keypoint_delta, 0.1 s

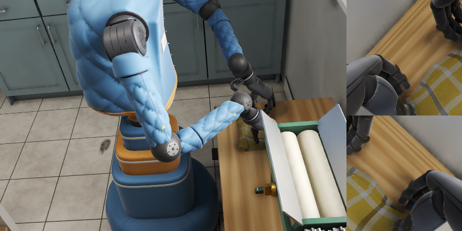R 203 1048 980, -11 99 -1, 99 11 2, 28, tips 17 25 123, 26 69 125, 6 69 125, -15 69 121. L 216 1043 1139, -8 100 2, -96 -9 26, 28, tips 17 -25 124, 26 -69 124, 6 -69 125, -15 -69 121. Camera 1080, -8 67 74, 99 12 0

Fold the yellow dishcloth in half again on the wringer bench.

R502490498498502501517500501t500494500i501506500m500506500r499506500 L506493500494501506510501493t500506500i501494500m500494500r499494500
